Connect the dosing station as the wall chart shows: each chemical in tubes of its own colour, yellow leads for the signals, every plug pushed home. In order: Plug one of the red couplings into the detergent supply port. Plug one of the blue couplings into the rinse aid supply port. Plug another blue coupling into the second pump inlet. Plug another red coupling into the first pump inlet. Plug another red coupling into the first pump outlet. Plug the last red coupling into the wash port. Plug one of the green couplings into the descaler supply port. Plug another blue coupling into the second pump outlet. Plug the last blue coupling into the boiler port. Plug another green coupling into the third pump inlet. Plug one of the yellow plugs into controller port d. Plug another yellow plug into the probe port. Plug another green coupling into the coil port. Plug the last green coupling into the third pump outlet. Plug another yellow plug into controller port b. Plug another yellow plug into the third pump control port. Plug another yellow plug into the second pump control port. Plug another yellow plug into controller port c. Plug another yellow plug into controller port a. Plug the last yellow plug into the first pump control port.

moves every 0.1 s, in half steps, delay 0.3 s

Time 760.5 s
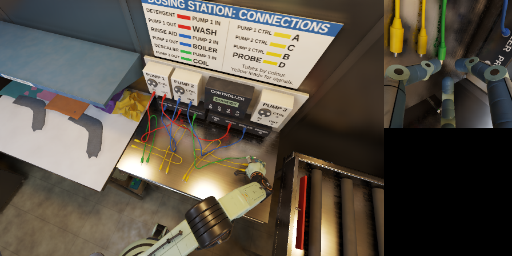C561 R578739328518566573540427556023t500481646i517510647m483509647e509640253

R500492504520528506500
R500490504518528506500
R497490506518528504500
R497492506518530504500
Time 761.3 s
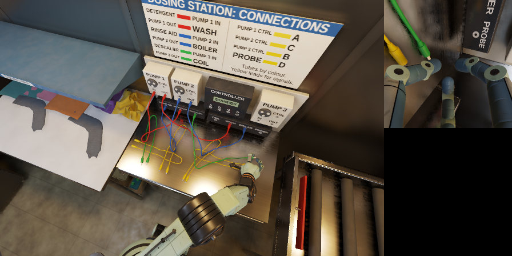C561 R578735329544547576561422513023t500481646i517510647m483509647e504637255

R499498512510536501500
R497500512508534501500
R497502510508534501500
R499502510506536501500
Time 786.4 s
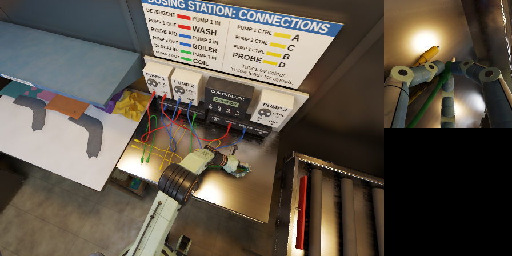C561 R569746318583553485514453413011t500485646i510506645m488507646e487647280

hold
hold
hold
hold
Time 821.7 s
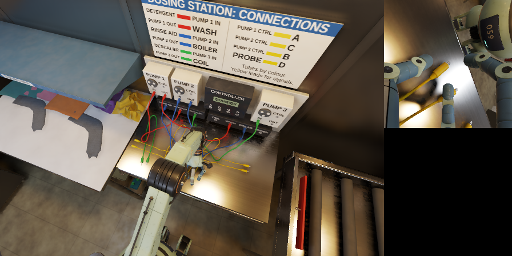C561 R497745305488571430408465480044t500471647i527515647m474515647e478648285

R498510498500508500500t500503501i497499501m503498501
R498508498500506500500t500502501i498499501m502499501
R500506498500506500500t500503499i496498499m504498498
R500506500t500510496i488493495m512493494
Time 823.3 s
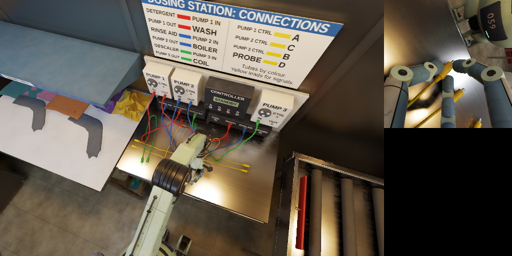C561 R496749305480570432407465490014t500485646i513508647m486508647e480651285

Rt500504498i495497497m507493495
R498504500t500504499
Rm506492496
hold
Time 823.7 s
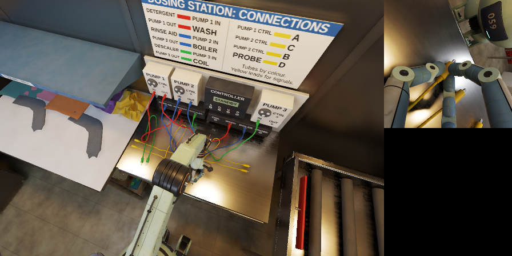C561 R497749305480570432407465490007t500488645i507504643m489509646e481651286

hold
R496496500502502500500
R494486501504506500500
R490478503504512498500t500504498i500500501m504493497
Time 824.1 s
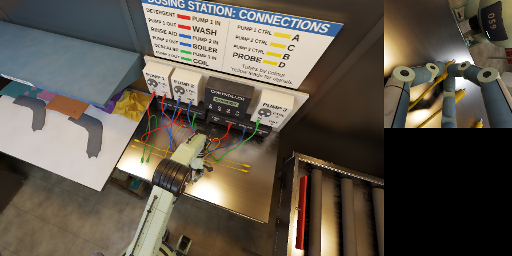C561 R497749305481570432407465490006t500488645i506504643m489508646e481651286

R486478505504518498500t500502499i503502502m501495499
R477482508502524500500
R471486512500526500500
R469494513500526502500
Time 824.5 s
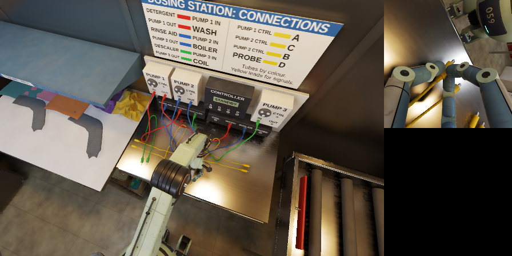C561 R495746305477572435406466495006t500487646i505503643m489508646e480648284

R473500512498524502500
R481504508498522502500
R487506507498518504500
R492508503498512502500
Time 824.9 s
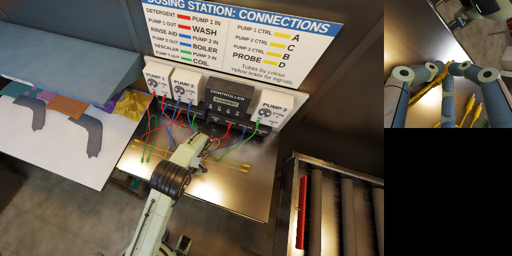C561 R488744308465572441407465513008t500486646i508505644m488507647e480646282

R494508501498506502500
hold
R500502500500502500500
hold
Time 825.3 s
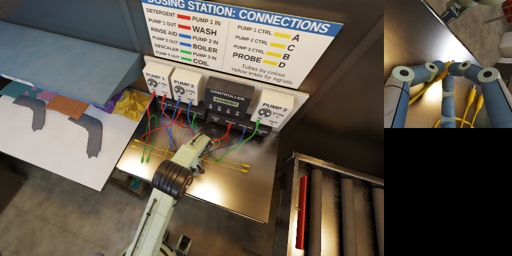C561 R485745309457571444410465524009t500486646i508505644m488507647e481647283

hold
hold
R500502502494500505500t500502499m502497499
R500504504485500513500t500501500m500499500
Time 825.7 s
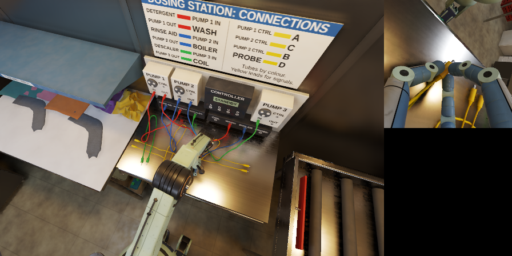C561 R485746309456571444410464525009t500486646i508505644m488507647e482648283

R502508504481500514500t500499500m499500500
R502510504481500516500
R502510502479500516500m499499500
R504508502481500516500
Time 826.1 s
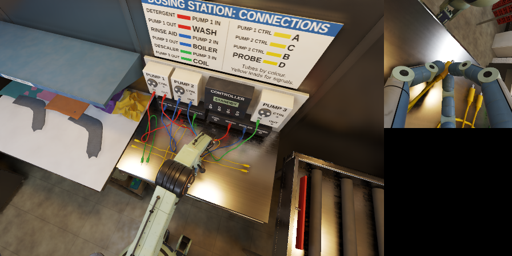C561 R485746310452564439412461528009t500486646i508505644m488508647e483652285

R502508500483500513500
R500508500487500509500t500501500
R500504500494500505500
hold
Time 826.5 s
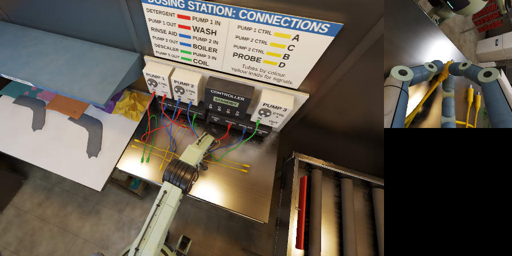C561 R485747310446548431417456534011t500485647i508505644m487508647e486665290

Rt500501499
Rm501498499
Ri503501501
Rt500504498i498499499m505496497
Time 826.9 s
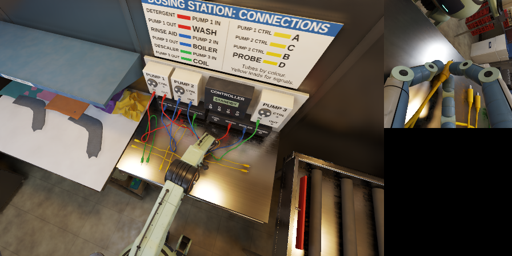C561 R485748310445544429418455536011t500485647i509505645m487508647e487670291

Rt500507497i494497497m508495495
Rt500504499i495498498m505497498
hold
hold
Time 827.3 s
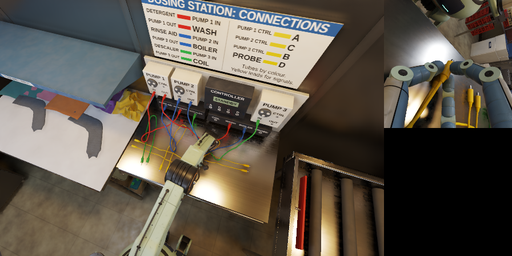C561 R485748310445544429418455536010t500486646i510505645m488507646e487670291

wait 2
Rt500502499i498499499m502498499
R500502500t500500499i499500500m501500500
Rt500499500i501500500m499500500
hold
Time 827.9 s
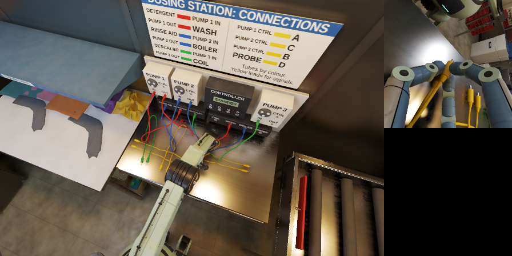C561 R485748310445544429418455536010t500486646i509505645m488508646e487670291

R500502500
R500504500
hold
Ri498500500
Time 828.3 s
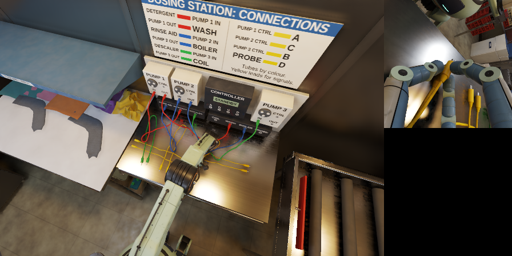C561 R485748310445544429418455536012t500485646i511506645m488508646e487670291

R498502500i498500499
hold
Ri497500499
Ri497499499
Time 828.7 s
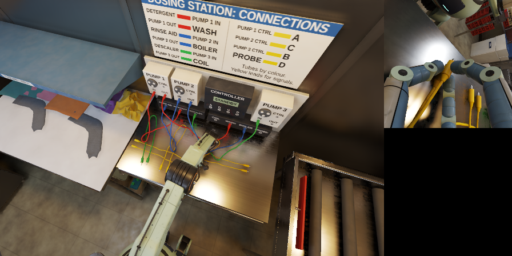C561 R485748310445544429418455536012t500485646i511506645m488508646e488671291

hold
Ri501500501m500498500
Rt500504499i497498499m504496498
Rt500506497i494497497m508494496
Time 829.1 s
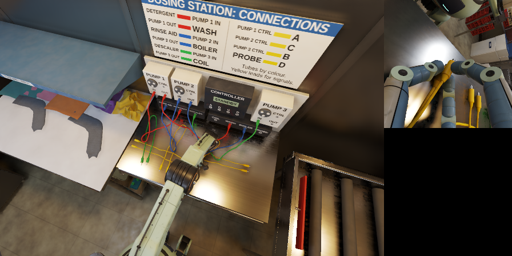C561 R485748310445544429418455536012t500485646i511507645m488508646e487671291

Rm507495496
Rt500505498i493496497
Ri493496497
R500502500
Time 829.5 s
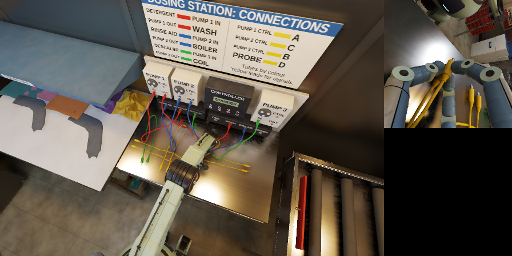C561 R485748310445544429418455536010t500487646i511506645m490507646e487671291

hold
hold
R500492496
R499482492502504498500
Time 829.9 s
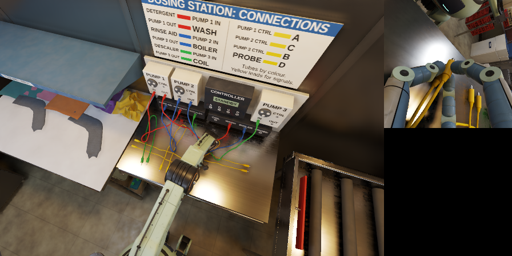C561 R485748310445544429418455536009t500487646i511506645m490507646e487671291

R499466490502510498500t500504498i495497497m505497498
R499450488502514498500t500503499i496498498m503498499
R497434486500522498500
R499418484496530498500m504498498
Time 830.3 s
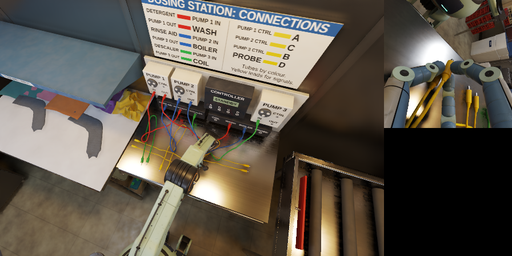C561 R485746309443545431419455537009t500487646i511506645m490507645e487668290

R504418482494536499500
R507426485494538501500t500504498i495497497m506497497
R509436487492538503500t500505498i494496497
R509442491492536505500t500504498i495497497
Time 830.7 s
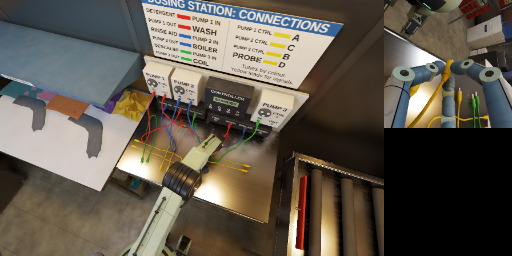C561 R484730306432545442426457552010t500486646i511506645m489507646e489654283

R507442491491538507500t500503498i496497498m504498498
R507444489493536507500
R509444489493536507500
R511442489493538509500t500503499i496498498
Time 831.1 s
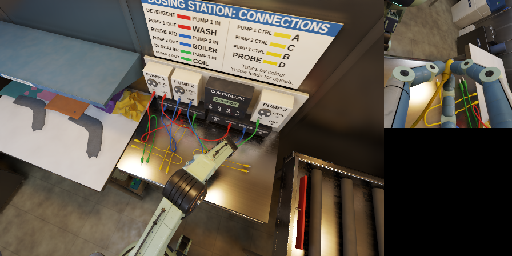C561 R486716304417541462446459573009t500487646i511506645m490507646e492643273

R513446489495536512500
R513448487495536512500
R513450489495534512500
R513450489497534514500
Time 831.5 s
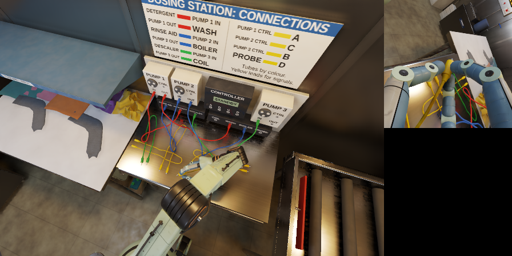C561 R487703302407534485471460587010t500486646i511506646m490507646e493634263

R513452489499536516500
R515454491499536516500
R517454491501534516500
R517452491503534516500
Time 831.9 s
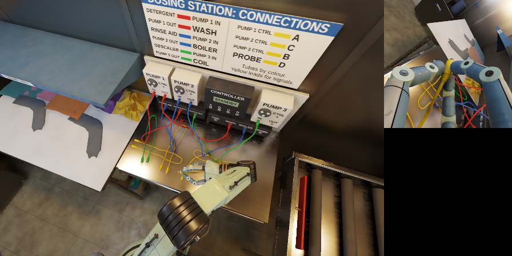C561 R490692301404525510499461592010t500486646i511506646m490507646e493627254

R519452492503534516500
R519452492505534514500
R519454490507536513500
R517458489507534513500
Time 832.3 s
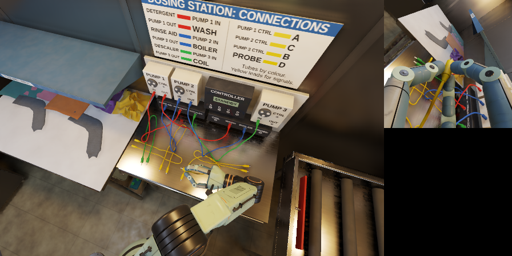C561 R494681300407513535528462588010t500486646i511506646m490507646e491621245

R511474493503520508500
hold
hold
R500500502
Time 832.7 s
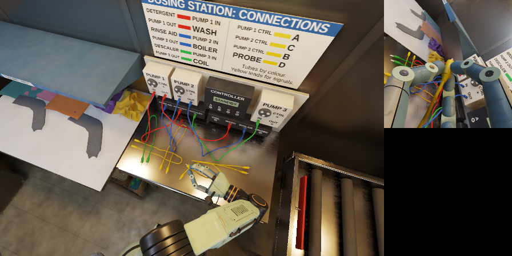C561 R498671298418503558553463576010t500486646i511506646m490507646e486616238

R500498500502500500500
hold
R504490498502510504500
R512472497505524508500
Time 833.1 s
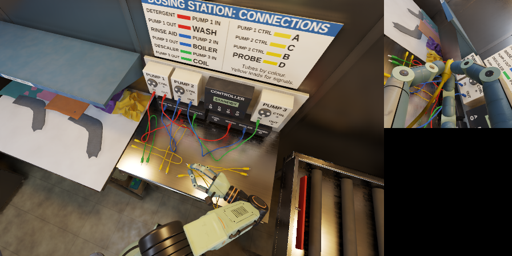C561 R498671298419503558553463576010t500486646i511506645m490507646e485615237

R518460496511532509500
R522458496511536509500
R524456496511536511500
R525456494513534511500
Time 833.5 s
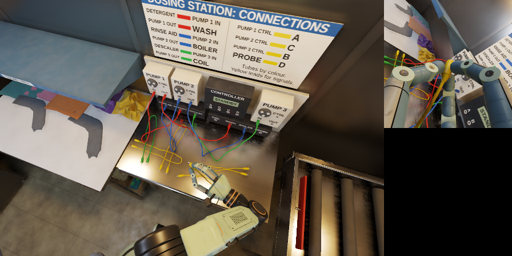C561 R500667298426497567563463568010t500486646i511506645m490507646e483614235

R527456494513536509500
R529454494513536507500
R531452495515534507500i495497497
R533450495515534507500t500504498i494497497m505497498
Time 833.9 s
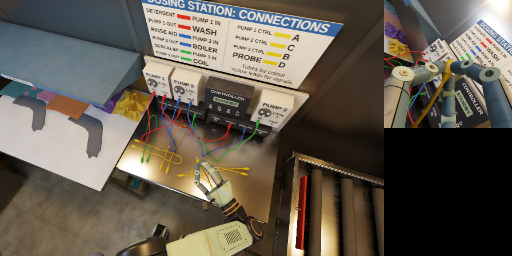C561 R506657297447486584581463545010t500486646i511506645m490507646e476610230

R533448493516536505500t500505498i494496497m505496497
R533446493516536503500m506496497
R535444493516534503500
R537444495516534503500
